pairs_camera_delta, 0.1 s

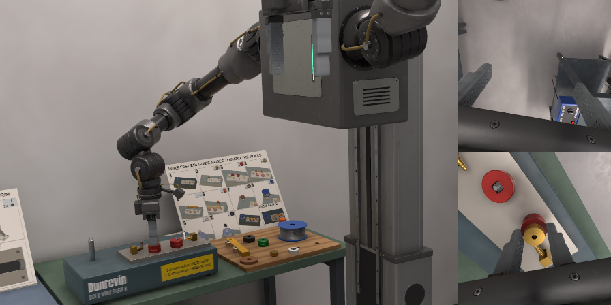R -214 245 1742, 5 98 17, 11 16 -98, 32. L 95 -119 851, 5 98 17, 41 13 -90, 110. Base. Camera 1417, -5 -98 -17

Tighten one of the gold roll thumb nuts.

R: position x=+0 y=+0 z=+0 rotation rx=-1.5 ry=-28.5 rz=-4.9 | base forward=+0 left=+0 turn_left=+0.0
